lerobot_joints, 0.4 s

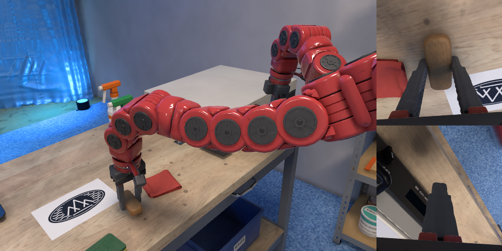R joints 13 10 -34 28 -76 -39 -86, 558 -168 136, 16 0 -99, -76 64 -12, 0. L joints -7 19 17 9 23 -29 -28, 690 317 26, 18 -3 -98, 17 99 0, 35. Torso joints 839. Camera 121 629 553, 65 -62 -44, -71 -70 -5
{"right_j1.pos": 13.0, "right_j2.pos": 9.6, "right_j3.pos": -34.1, "right_j4.pos": 28.2, "right_j5.pos": -75.5, "right_j6.pos": -39.1, "right_j7.pos": -85.9, "right_grip.pos": 0, "left_j1.pos": -7.2, "left_j2.pos": 18.5, "left_j3.pos": 16.6, "left_j4.pos": 9.2, "left_j5.pos": 23.1, "left_j6.pos": -29.0, "left_j7.pos": -28.5, "left_grip.pos": 44, "t1.pos": 839.2}

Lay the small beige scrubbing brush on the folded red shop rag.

{"right_j1.pos": 13.0, "right_j2.pos": 9.6, "right_j3.pos": -34.1, "right_j4.pos": 28.2, "right_j5.pos": -75.5, "right_j6.pos": -39.1, "right_j7.pos": -85.9, "right_grip.pos": 0, "left_j1.pos": -7.9, "left_j2.pos": 18.3, "left_j3.pos": 17.2, "left_j4.pos": 10.3, "left_j5.pos": 24.1, "left_j6.pos": -30.3, "left_j7.pos": -25.8, "left_grip.pos": 0, "t1.pos": 839.0}
